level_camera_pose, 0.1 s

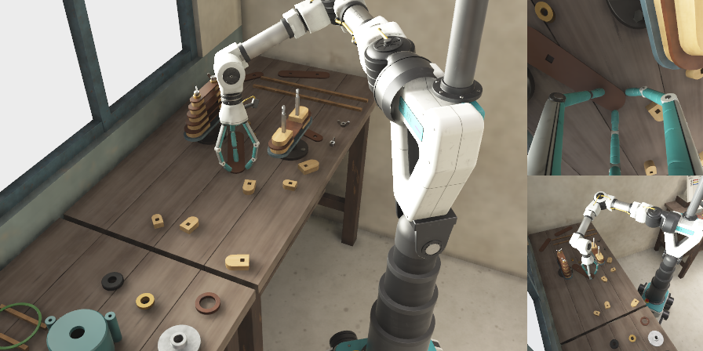R -104 1035 1338, 3 99 -13, 18 -13 -97, 47, tips 0 -30 200, 26 15 200, -26 15 200. Base. Camera 1051, -2 63 78, 100 3 0
R474759584503599487518487403047t500500500i500500500m500500500 B500500500

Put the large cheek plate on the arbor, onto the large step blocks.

R474757584503599487518486403048t500500501
